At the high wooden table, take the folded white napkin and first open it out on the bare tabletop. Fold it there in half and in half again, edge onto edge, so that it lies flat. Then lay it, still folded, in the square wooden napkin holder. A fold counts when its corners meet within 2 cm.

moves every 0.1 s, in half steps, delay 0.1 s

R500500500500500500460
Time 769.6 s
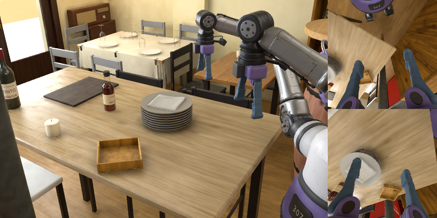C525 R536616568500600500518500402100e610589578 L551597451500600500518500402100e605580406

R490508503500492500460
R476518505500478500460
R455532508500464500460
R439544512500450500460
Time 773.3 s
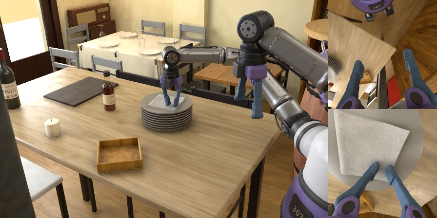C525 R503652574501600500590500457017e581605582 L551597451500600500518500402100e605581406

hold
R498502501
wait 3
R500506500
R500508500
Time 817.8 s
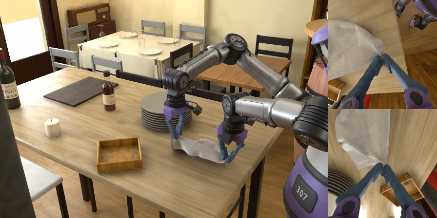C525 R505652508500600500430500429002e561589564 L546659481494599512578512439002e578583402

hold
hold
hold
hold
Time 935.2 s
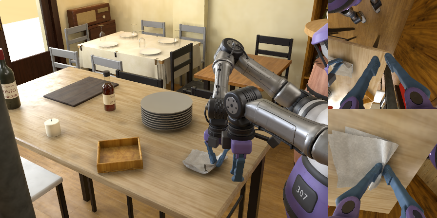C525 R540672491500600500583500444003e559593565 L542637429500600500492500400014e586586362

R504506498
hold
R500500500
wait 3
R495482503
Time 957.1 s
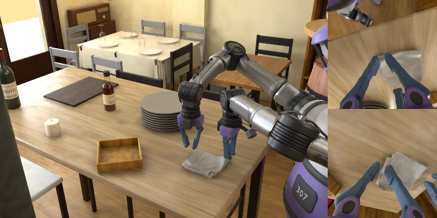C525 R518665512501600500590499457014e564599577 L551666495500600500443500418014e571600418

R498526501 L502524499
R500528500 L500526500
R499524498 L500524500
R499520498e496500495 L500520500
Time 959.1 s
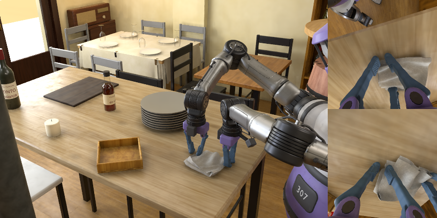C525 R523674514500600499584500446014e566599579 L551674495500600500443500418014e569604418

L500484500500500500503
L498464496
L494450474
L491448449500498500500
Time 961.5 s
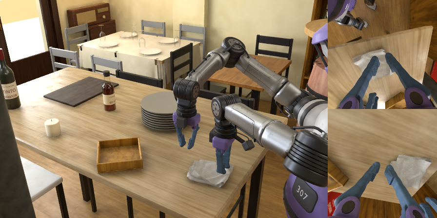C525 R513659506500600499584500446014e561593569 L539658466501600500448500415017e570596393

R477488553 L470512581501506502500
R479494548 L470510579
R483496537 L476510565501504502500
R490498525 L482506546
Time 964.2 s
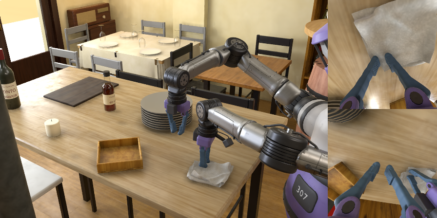C525 R507656522500600500582500443014e565596576 L529674495495600503460501408008e568612423

hold
L500502500
hold
L500504500
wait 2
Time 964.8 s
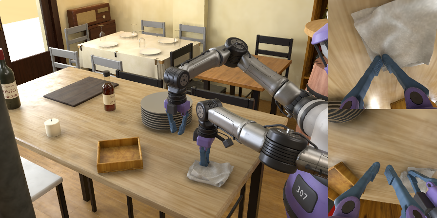C525 R507656522500600500582500443014e565596576 L529674496495600503460501409001e568612423

hold
hold
hold
hold
hold
L500502500
hold
L500504500
hold
hold
hold
L500502500
hold
L500504500
hold
hold
hold
L500502500
hold
hold
L500504500
hold
hold
L500502500
hold
hold
L500504500
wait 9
L500502500
hold
L500504500
hold
hold
hold
R500502500500504500503 L503486492504500500500
R500504500500510500500 L506468481509500500500
R504504494500520500500 L508452467514500502500
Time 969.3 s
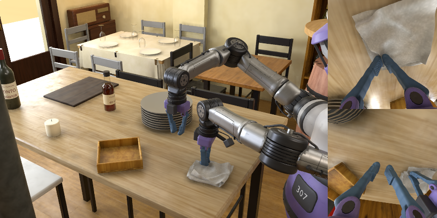C525 R506656522500600500581500441017e565596576 L530672494495600505460503409001e567612421

R507506488500530500500 L514444460520500504500
R517508476500544500500 L513454458521500506500
R525512465500558500500 L511466459520500504500
R529514459500562500500e497488486 L509478460518500505500
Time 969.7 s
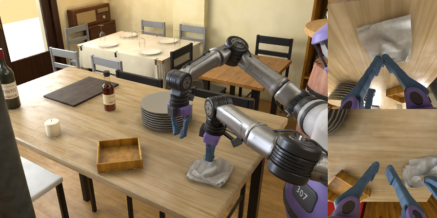C525 R509658518500600500561500421017e565594575 L532662486491598519459514410001e566605403

R530514452500562500500 L508484463518500505500
R533514449500564500500 L510492466515500504500
R534512446500566500500 L510498466512500503500
R536514442500564500500e489486472 L509502469512500503500
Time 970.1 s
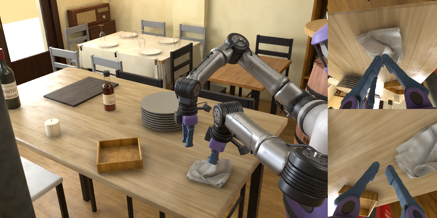C525 R516661507500600500517500401017e565590570 L534659478488594532459524412001e567604386

R538514441500562500500e483498475 L507504472511500504500
R530512452497550499500e484506481 L505506478508500503500
R521508465497536499500e486510489 L506504484505500502500
R512504483500520500500e491508495 L503502492
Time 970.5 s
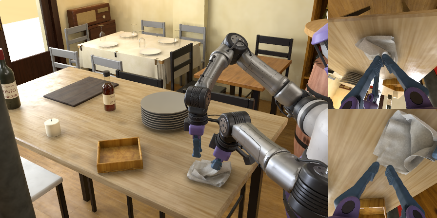C525 R523664496500600500475500403017e562588564 L536659472486591539458530414001e569606375

R505502496500506500500
hold
hold
hold
hold
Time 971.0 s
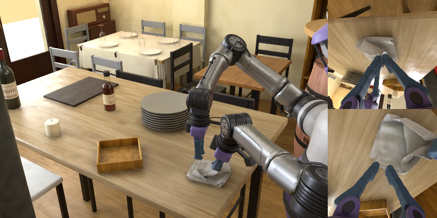C525 R524664494500600500470500405017e560589563 L536660471485591539458530414001e570607374

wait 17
R505518497500496500500
R510534497500494500500
R512540497500494500500
R512538497500494500500
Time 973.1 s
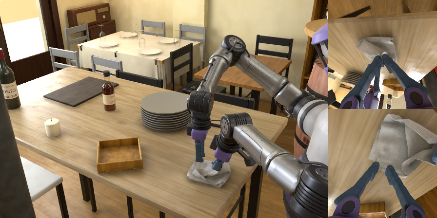C525 R525668494500600500472500404017e560590563 L536660471485591539458530414001e570607374

R508528498
R504516498
R500508500
hold
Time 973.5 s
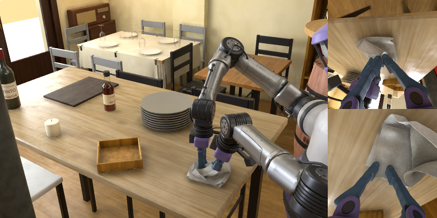C525 R527674494500600500475500403017e558592562 L536660471485591539458530414001e570607374

hold
L500500500502500499500
R500506500500500500491
R500504500500500500491
R500504500499500498491
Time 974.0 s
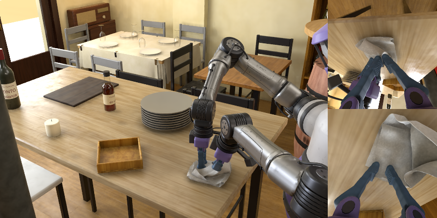C525 R527674494500600500475500403017e558592562 L536659471485591540458531415001e570607373

hold
R500502500500500500495
hold
R500504500
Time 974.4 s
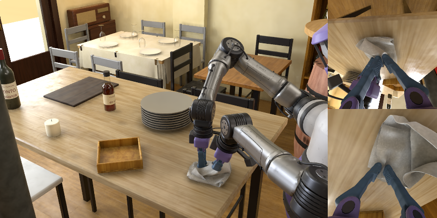C525 R527674494500600500475500403007e558592562 L536660471486591540458531415001e570607373

hold
hold
hold
R498504501
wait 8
R496488506
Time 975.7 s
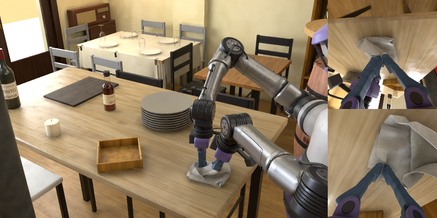C525 R527674494500600500475500403002e558592562 L536659471485591540458531415001e570607373

R493474512500498500500
R488462517498488501500
R485458520500478500500 L500500500
R485464520502478499500
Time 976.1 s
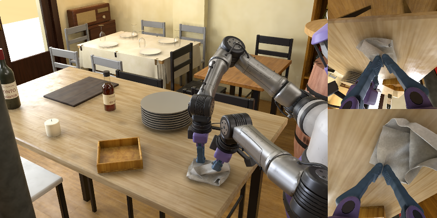C525 R525669496500600500479500402002e560591565 L536660471486591540458531415001e570607373

R487474515500482500500
R493486508500490500500
hold
hold
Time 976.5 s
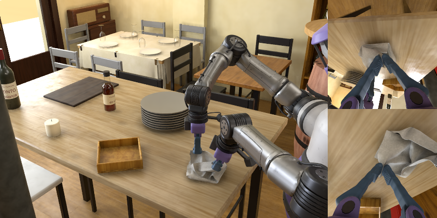C525 R523663499500600500492500400002e562591567 L536660471486591540458531415001e570607373

hold
hold
hold
hold
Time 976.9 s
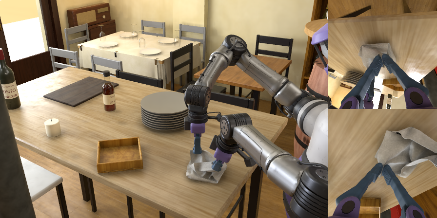C525 R523663499500600500492500400002e562591567 L536660471486591540458531415001e570607373

hold
hold
hold
hold
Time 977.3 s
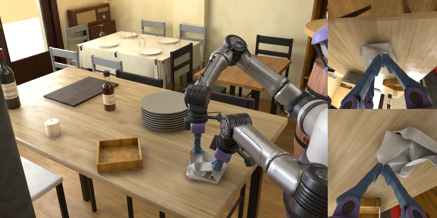C525 R523663499500600500492500400002e562591567 L536660471486591540458531415001e570607373

hold
hold
hold
hold
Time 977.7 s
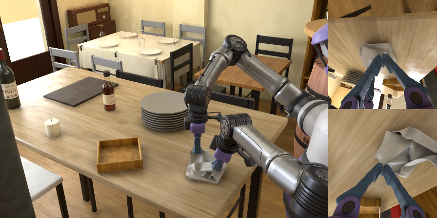C525 R523663499500600500492500400002e562591567 L536660471486591540458531415001e570607373

hold
hold
hold
hold
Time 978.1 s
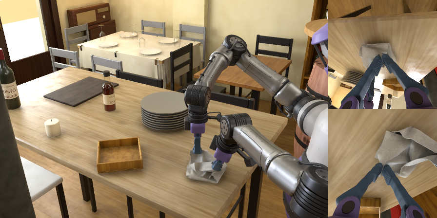C525 R523663499500600500492500400001e562591567 L536660471486591540458531415001e570607373

hold
hold
hold
hold
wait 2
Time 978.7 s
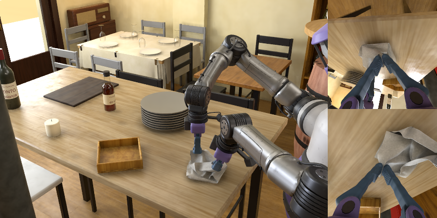C525 R523663499500600500492500400001e562591567 L536660471486591540458531415001e570607373

hold
hold
hold
hold
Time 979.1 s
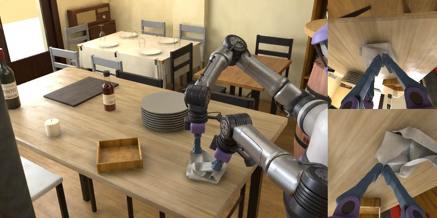C525 R523663499500600500492500400002e562591567 L536660471486591540458531415001e570607373

hold
hold
hold
hold
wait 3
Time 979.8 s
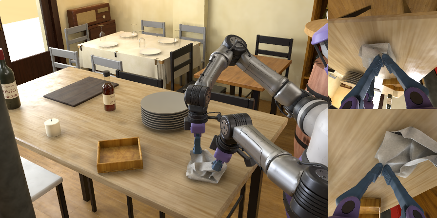C525 R523663499500600500492500400002e562591567 L536660471486591540458531415001e570607373

hold
hold
hold
hold
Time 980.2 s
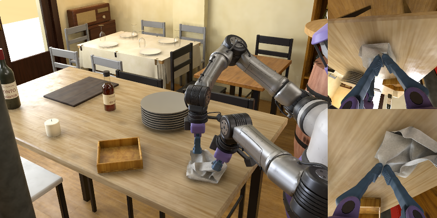C525 R523663499500600500492500400002e562591567 L536660471486591540458531415001e570607373

hold
hold
hold
hold
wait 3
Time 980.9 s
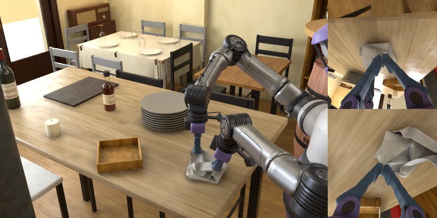C525 R523663499500600500492500400001e562591567 L536660471486591540458531415001e570607373

hold
hold
hold
hold
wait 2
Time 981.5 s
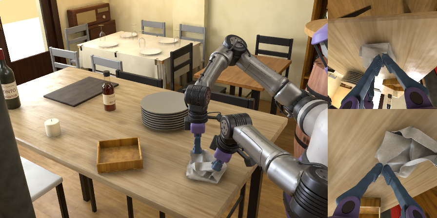C525 R523663499500600500492500400001e562591567 L536660471486591540458531415001e570607373

hold
hold
hold
hold
hold
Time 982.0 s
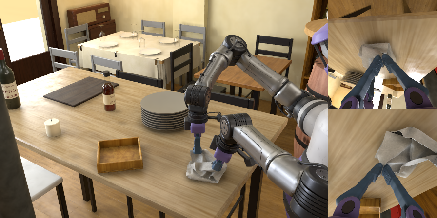C525 R523663499500600500492500400001e562591567 L536660471486591540458531415001e570607373

hold
hold
hold
hold
hold
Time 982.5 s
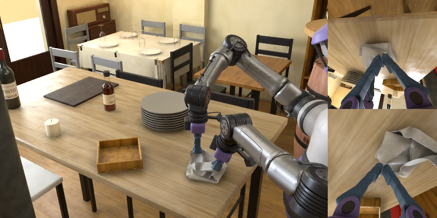C525 R523663499500600500492500400001e562591567 L536660471486591540458531415001e570607373

hold
hold
hold
hold
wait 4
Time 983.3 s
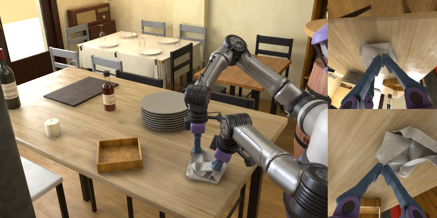C525 R523663499500600500492500400001e562591567 L536660471486591540458531415001e570607373

hold
hold
hold
hold
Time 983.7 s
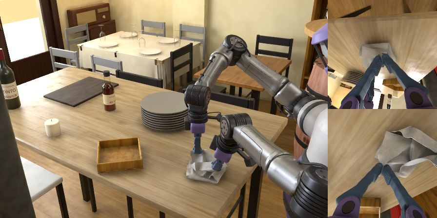C525 R523663499500600500492500400001e562591567 L536660471486591540458531415001e570607373

hold
hold
hold
hold
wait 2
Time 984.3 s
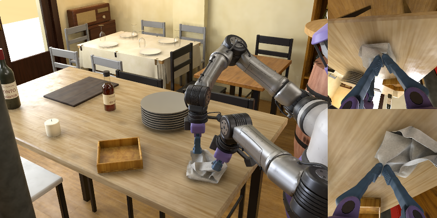C525 R523663499500600500492500400001e562591567 L536660471486591540458531415001e570607373

hold
hold
R495488507500490500500 L503488507501492497500
R490474516500478500500 L509476514503482492500
R484458528500466500500 L513462523503472488500
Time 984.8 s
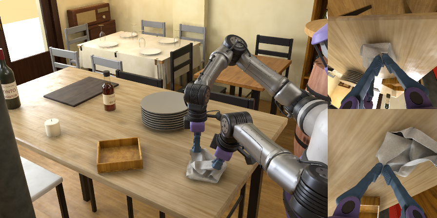C525 R522661500500600500498500400001e562591568 L536658472485591540462532413001e570606374

R479446535500458500500 L517452530504464485500
R482440540500456500500 L522446536505460482500
R487440542500456500500 L525444539505460482500
R493446541503460501500e515504522 L525448541506460481500
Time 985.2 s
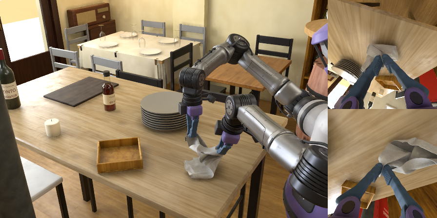C525 R518649508500600499529499404002e566591572 L541647479486591538492537408001e571599380

R499452538506464504500e515504522 L526454541507460479500
R504452540504466505500 L528456544507462479500
R509450542504468503500 L530454548506462479500
R510450544504468503500 L532452551506462479500
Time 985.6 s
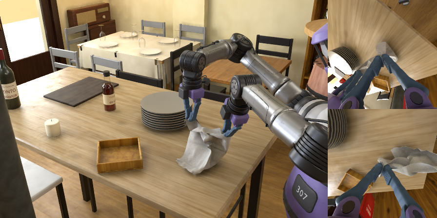C525 R519638517498600501554503416001e570592578 L547636489488592539526540412001e573591389

R509450542506468504500 L532450551508462480500e522462545
R512448539506472504500 L530448548507464483500
R514446538506478504500 L531446545506468484500
R515446540504484505500e531486514 L532446547507470483500
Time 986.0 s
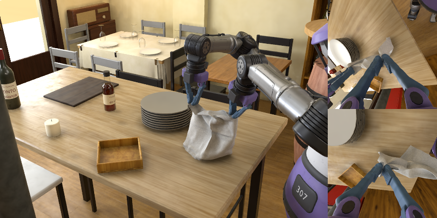C525 R521626527494600504572507431001e575591582 L554625500490591539555538426001e578583399

R517446539504486503500e539474508 L529446546506472486500
R520444537505486502500e542468504 L528446544506474486500
R519446535506486504500e543468501 L530446543507474488500
R513456527504490505500e538472500 L523456533506478490500
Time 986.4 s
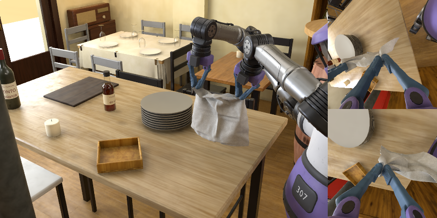C525 R525614535491599506579511440002e583587584 L561613510492590542574533442001e583578409

R510470520504492503500e528478498 L516470523503484492500
R504486509e515488499 L506484513502492495500
R501496502
hold
